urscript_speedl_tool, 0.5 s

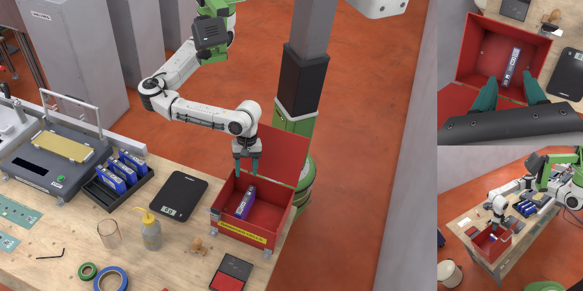R 93 1018 849, 2 97 -25, -100 0 -5, 48. Camera 1271, 0 72 69, 100 0 0

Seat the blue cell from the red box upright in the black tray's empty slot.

speedl(in_tool([-0.036, -0.011, 0.175, -0.15, -0.32, 0.85]), a=5)
rq_move(125)
